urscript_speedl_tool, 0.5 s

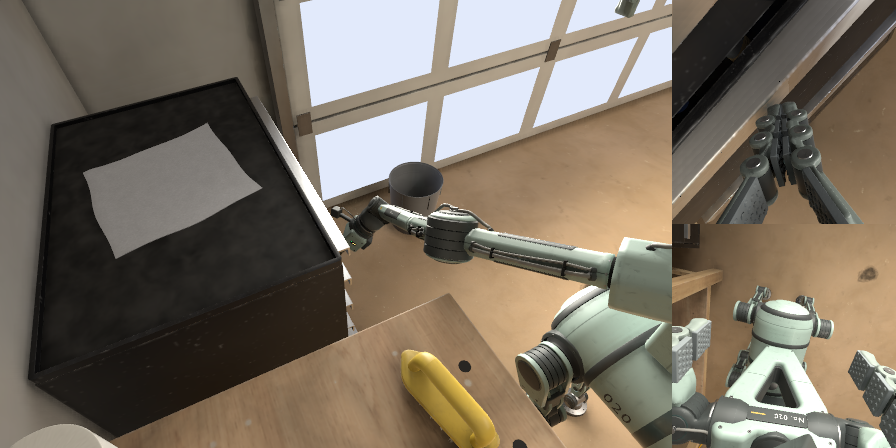R 448 246 628, 0 100 0, 92 0 40, 116. L -83 937 725, -64 77 -2, 18 18 97, 0. Camera 1482, -4 74 68, 100 6 0

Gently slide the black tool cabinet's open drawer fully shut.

speedl(in_tool([0.000, 0.000, 0.000, 0.00, 0.00, 0.00]), a=5) # right
rq_move(0) # right
speedl(in_tool([0.020, -0.018, 0.020, 0.00, 0.00, 0.00]), a=5) # left
rq_move(255) # left
